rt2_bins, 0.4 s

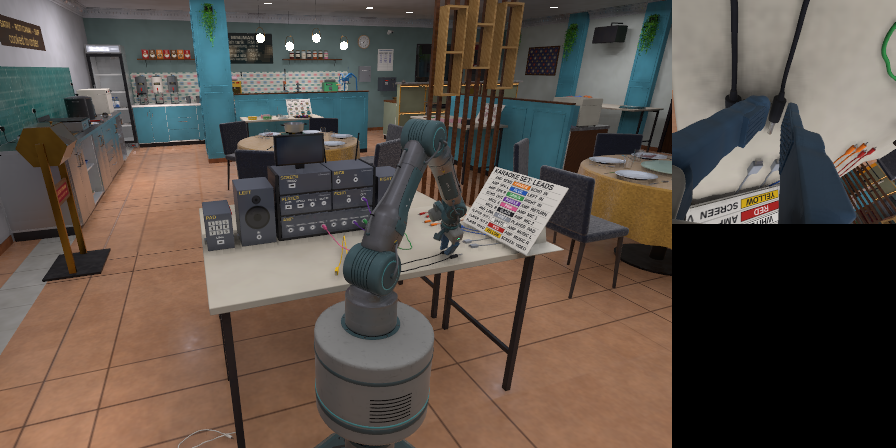R 442 -443 829, 45 -17 -88, 88 23 41, 17. Base. Camera -931 313 1511, 91 -20 -36, -22 -98 -1

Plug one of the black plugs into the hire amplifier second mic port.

0 131 130 121 128 127 129 215 128 128 128
